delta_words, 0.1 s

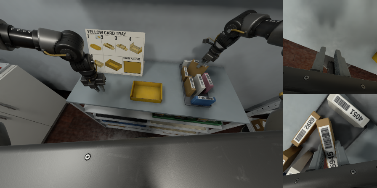R 423 468 540, -15 98 14, 69 0 72, 24. L -253 483 330, 0 100 0, 100 0 8, 22. Base. Head -3 58. Camera 580, 0 85 53, 100 0 0

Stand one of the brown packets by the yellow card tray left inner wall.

R up 6 away 1 tipaway 0 close 6 L right 0 B500500500
